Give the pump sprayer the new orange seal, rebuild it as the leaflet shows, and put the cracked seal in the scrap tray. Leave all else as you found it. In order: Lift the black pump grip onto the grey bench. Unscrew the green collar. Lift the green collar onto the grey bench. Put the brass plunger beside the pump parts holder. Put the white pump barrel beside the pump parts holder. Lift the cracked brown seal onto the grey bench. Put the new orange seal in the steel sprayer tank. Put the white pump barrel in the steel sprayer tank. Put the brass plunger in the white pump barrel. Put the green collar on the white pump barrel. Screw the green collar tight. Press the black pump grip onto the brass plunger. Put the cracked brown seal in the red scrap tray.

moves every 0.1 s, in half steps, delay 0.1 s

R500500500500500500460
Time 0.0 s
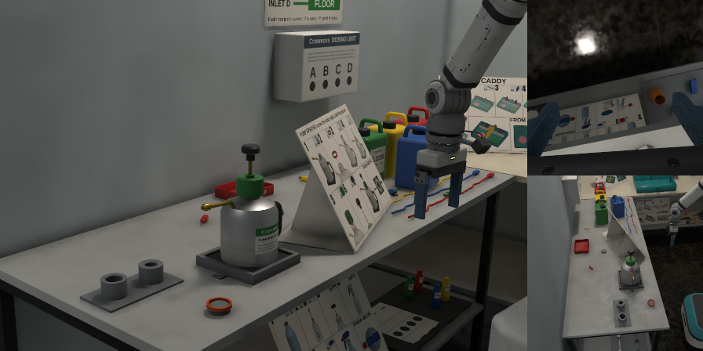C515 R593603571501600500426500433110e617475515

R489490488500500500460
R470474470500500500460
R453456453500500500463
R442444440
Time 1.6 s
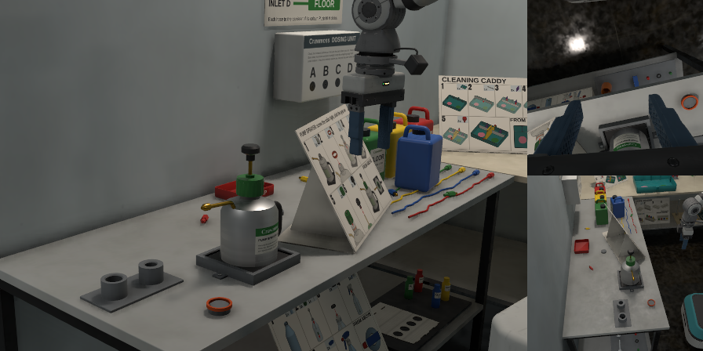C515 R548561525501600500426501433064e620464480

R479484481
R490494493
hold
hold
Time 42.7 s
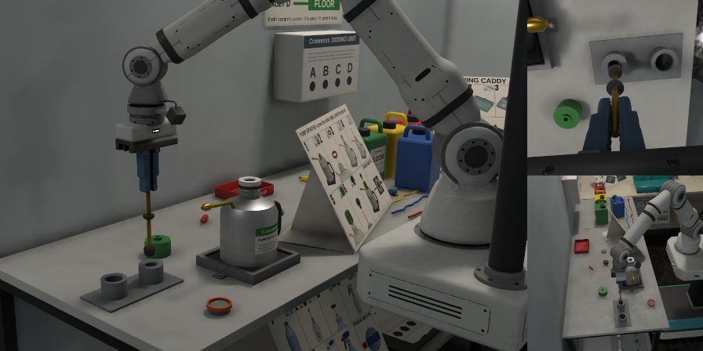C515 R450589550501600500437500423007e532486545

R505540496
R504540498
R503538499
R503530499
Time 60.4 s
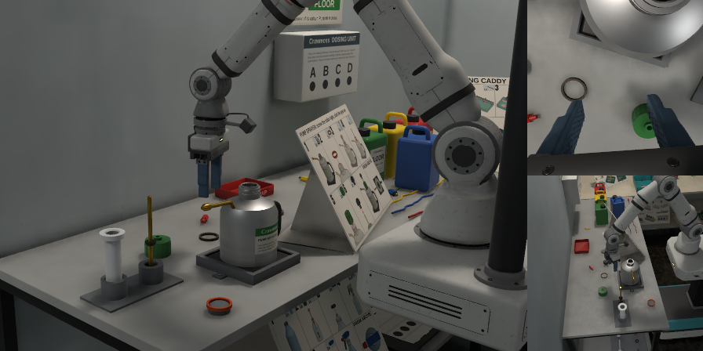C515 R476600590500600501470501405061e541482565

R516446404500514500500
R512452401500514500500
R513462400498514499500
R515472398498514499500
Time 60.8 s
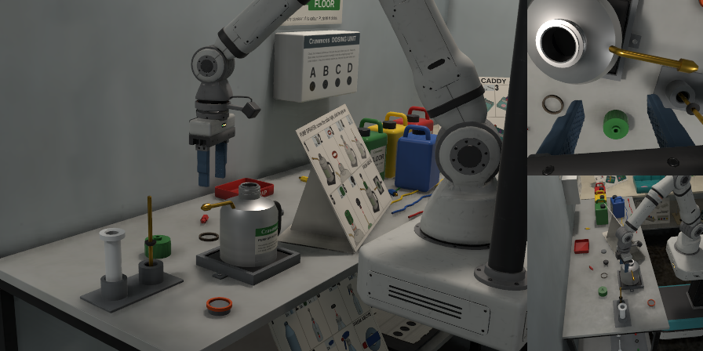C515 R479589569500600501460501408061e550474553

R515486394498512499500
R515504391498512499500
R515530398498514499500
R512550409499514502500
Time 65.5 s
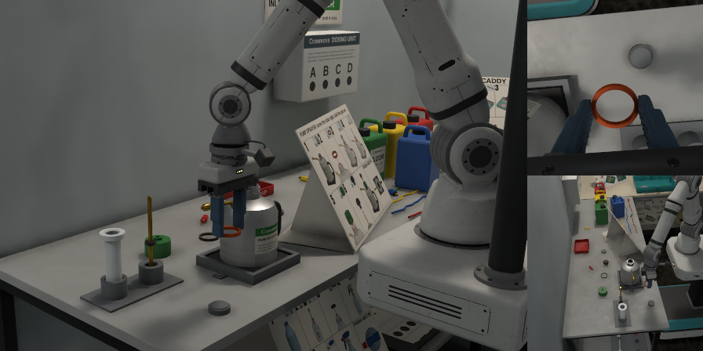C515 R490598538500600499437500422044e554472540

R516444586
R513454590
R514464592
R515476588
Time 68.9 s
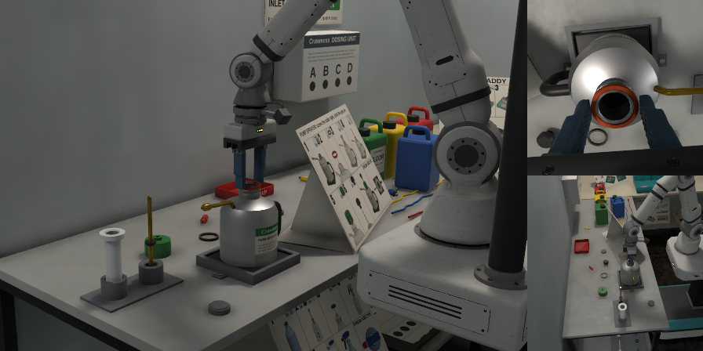C515 R497593576501600500437501423051e561470554

hold
hold
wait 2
R495480497
R486462488
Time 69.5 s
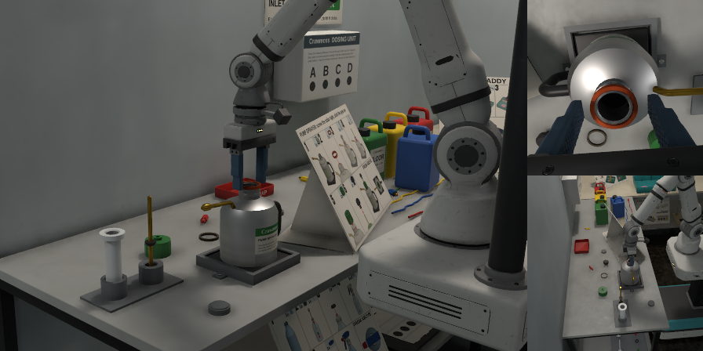C515 R497593576501600500437500422062e561470554

R466462469
R443472449
R428486436
R425494433
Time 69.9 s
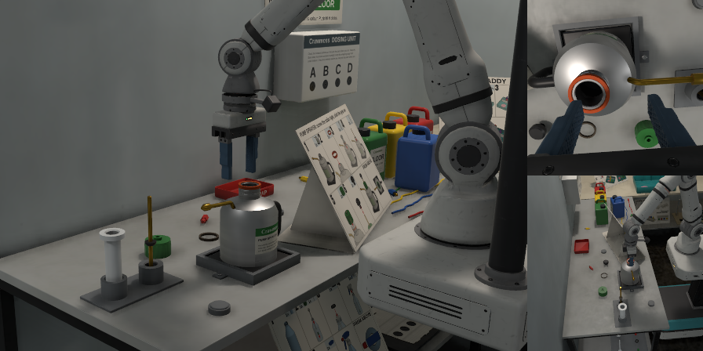C515 R490585570501600500437500423062e561470551

R421502431
R418508429
R417512430
R417516433
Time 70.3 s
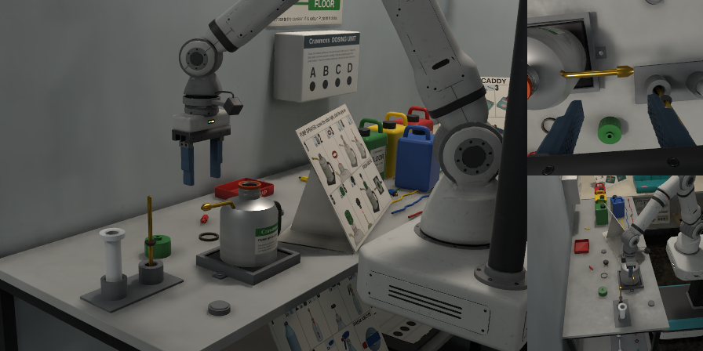C515 R473585555502600500437501423062e549475546

R418522436
R418526439
R415532444
R414540448
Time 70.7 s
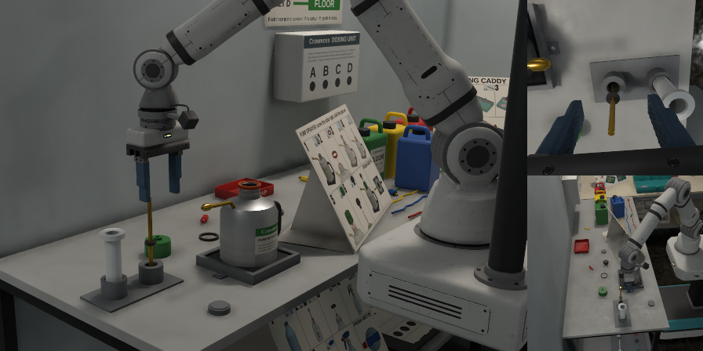C515 R454590541502600500437501422062e534484541

R423550464
R440554481
R466548493
R488536496
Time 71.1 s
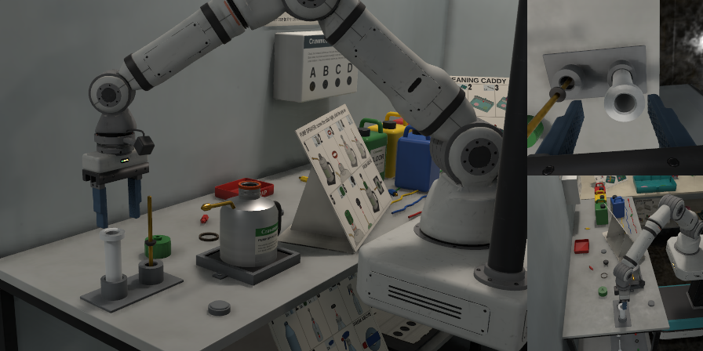C515 R437601533502600500437501423062e518500537

R498518499501498503500
hold
hold
R502500501500500500460
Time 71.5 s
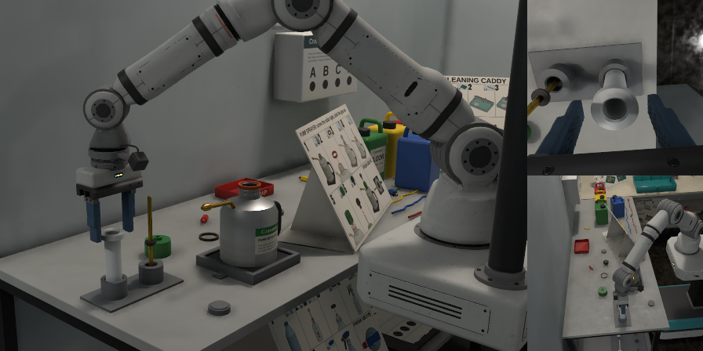C515 R436605532501600500437500422062e517500537

R502500501500502500460
R500500500500502500460
R500500500500500500460
R500500500500500500460
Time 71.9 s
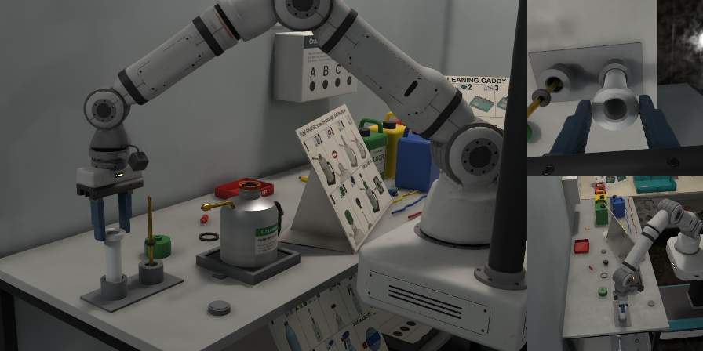C515 R437605533501600500437500422045e517500537

R500500500500500500490
R500500500500500500490
R500500500500500500490
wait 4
R499472502
R499440502
R503412499
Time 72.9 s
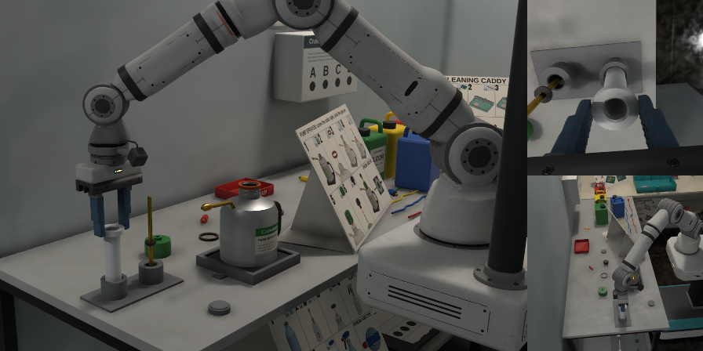C515 R436601533501600500437501422044e518500537

R505400496
R514396500
R526400508
R541408518
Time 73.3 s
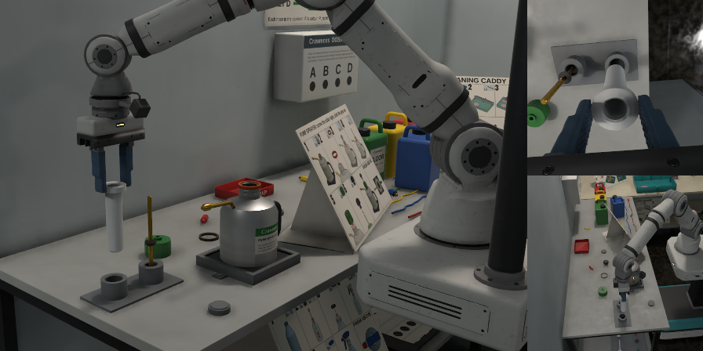C515 R439580533501600500437500422044e525492537

R554418528
R565430536
R575442540
R580452543
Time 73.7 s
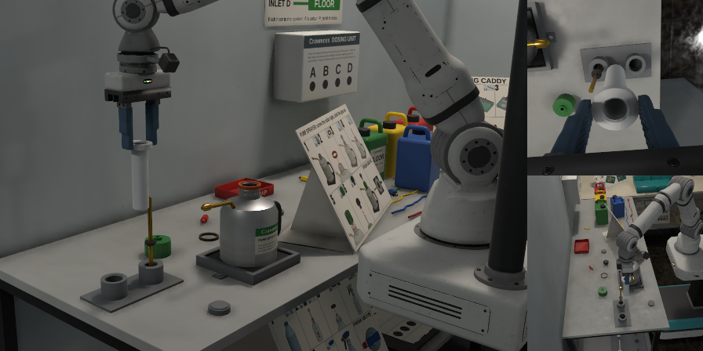C515 R451563539500600500437500422044e539480540

R582460542
R583472548
R585480554
R581488559
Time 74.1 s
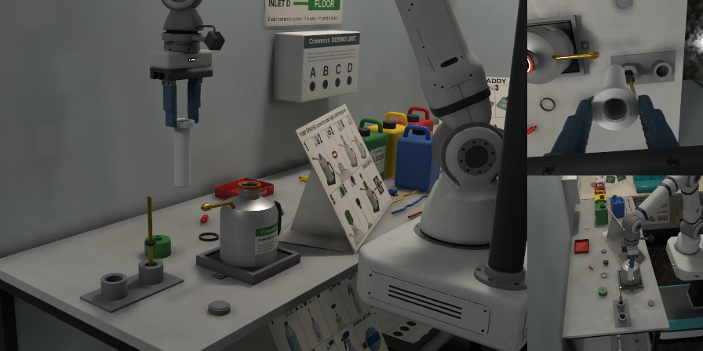C515 R471555550500600500437500422044e560469544

R579492562
R577498568
R575502571
R564512569
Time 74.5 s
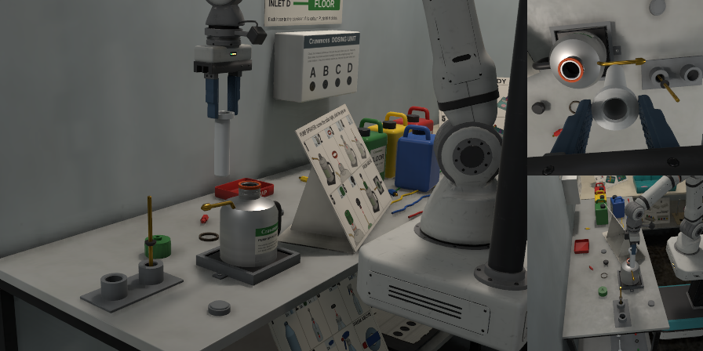C515 R486554563500600500437500422044e571466545

R553518561
R535518548
R522514535
R510508517
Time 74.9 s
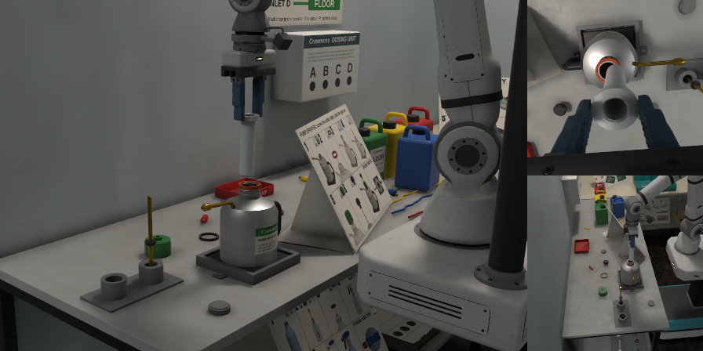C515 R497558575501600500437500422044e578464547

hold
R500500500
hold
R500504500
R500522500
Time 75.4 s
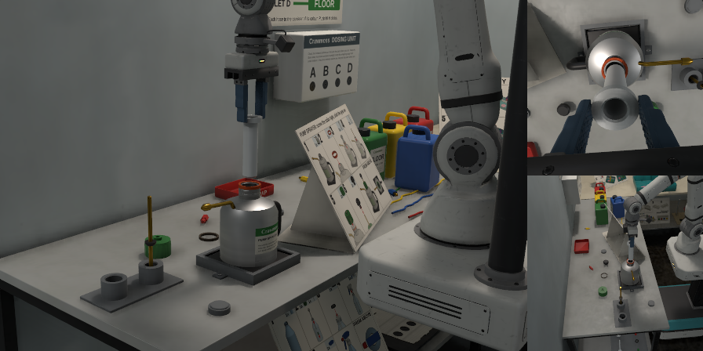C515 R497559576501600500437501422044e578464547

R502546501
R503572502
R502586501
R500586500
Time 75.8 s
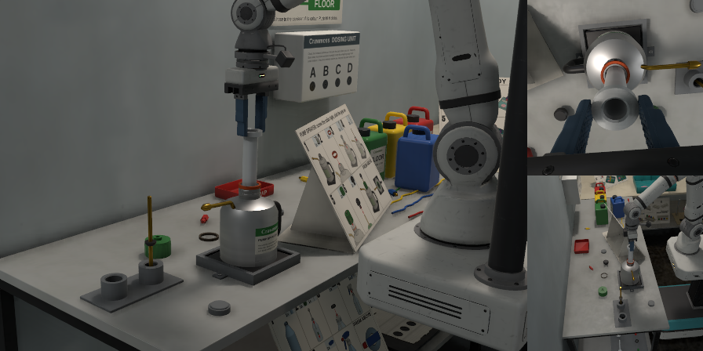C515 R498568576501600500437501422044e575465549

R502578501
R502566501
R500552500
R500536500
